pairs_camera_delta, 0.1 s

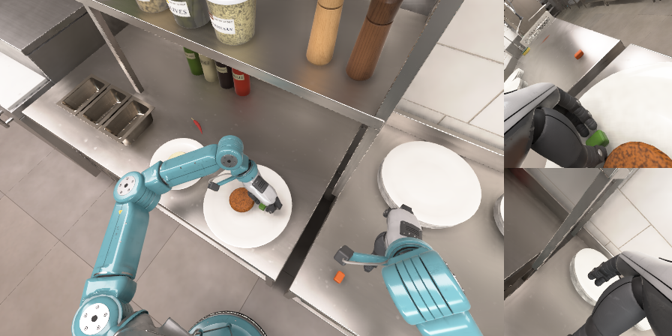R 252 141 529, 5 46 89, 54 -76 36, 96, tips 15 -12 123, 21 106 124, 4 106 125. L 34 110 814, 5 45 89, -84 -47 29, 24, tips 15 -27 125, 21 -66 125, 4 -67 125. Camera 805, -5 -46 -89

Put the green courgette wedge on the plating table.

R: position x=+0 y=+0 z=+0 | L: position x=+0 y=+3 z=+5 rotation rx=+0.0 ry=+0.0 rz=+0.1 grip=+1 thumb thumb_x=+0 thumb_y=+0 thumb_z=+0 index index_x=+0 index_y=+0 index_z=+0 middle middle_x=+0 middle_y=+0 middle_z=+0
